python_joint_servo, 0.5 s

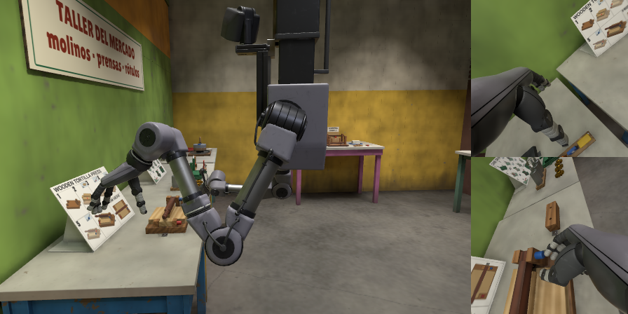R joints -7 20 100 -8 -48 131, 525 -427 90, 84 30 -46, 9 -90 -42, 28, tips 15 25 124, 22 68 125, 5 68 125, -11 40 66, -27 38 59. L joints 21 16 135 17 -115 13, 463 307 301, 3 -1 -100, -100 0 -3, 96, tips 15 12 123, 26 -106 124, 5 -106 125, -16 -106 122, -40 -102 103. Torso joints 518. Base. Camera 57 1019 566, 14 -98 -17, -99 -14 -1
right.servo_j([-0.114, 0.343, 1.751, -0.145, -0.841, 2.284])
right.gripper.move(0.028)
right.move_thumb(0.015, 0.025, 0.124)
right.move_index(0.022, 0.068, 0.125)
right.move_middle(0.005, 0.068, 0.125)
right.move_ring(-0.011, 0.040, 0.066)
right.move_little(-0.027, 0.038, 0.059)
left.servo_j([0.364, 0.281, 2.360, 0.305, -2.012, 0.227])
left.gripper.move(0.096)
left.move_thumb(0.015, 0.012, 0.123)
left.move_index(0.026, -0.106, 0.124)
left.move_middle(0.005, -0.106, 0.125)
left.move_ring(-0.016, -0.106, 0.122)
left.move_little(-0.040, -0.102, 0.103)
torso.move(0.518)
base.move(0.000, 0.000, 0.000)

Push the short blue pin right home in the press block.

right.servo_j([-0.225, 0.435, 1.872, -0.110, -0.854, 2.302])
right.gripper.move(0.048)
right.move_thumb(0.015, 0.014, 0.124)
right.move_index(0.023, 0.080, 0.125)
right.move_middle(0.005, 0.079, 0.125)
right.move_ring(-0.012, 0.040, 0.066)
right.move_little(-0.028, 0.038, 0.059)
left.servo_j([0.365, 0.278, 2.359, 0.302, -2.012, 0.224])
left.move_index(0.026, -0.105, 0.124)
